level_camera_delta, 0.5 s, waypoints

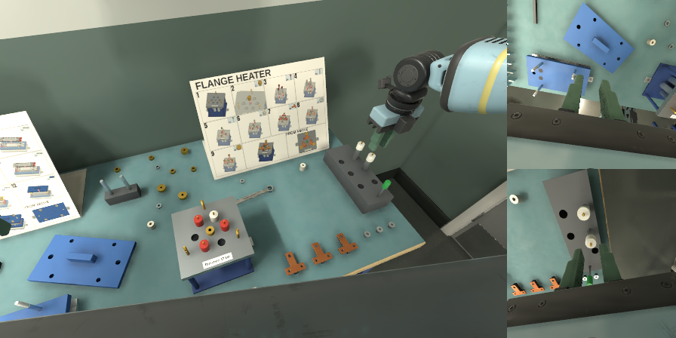R 340 456 466, 1 100 0, 94 -1 35, 25. L -431 362 169, 0 100 0, 94 0 34, 26. Base. Head -7 50. Camera 613, 0 77 64, 100 0 0

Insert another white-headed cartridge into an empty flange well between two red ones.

R498545499500500500509 L500500500 B500500500
